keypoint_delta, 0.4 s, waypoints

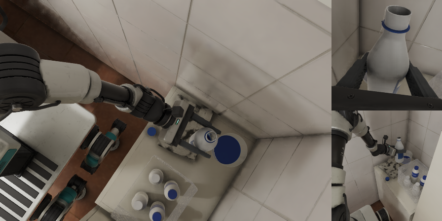R 149 901 10, 79 46 -41, -43 -7 -90, 71. Camera 1094, 1 99 12, 100 -1 0

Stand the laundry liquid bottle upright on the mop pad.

R452560536499496489499506506
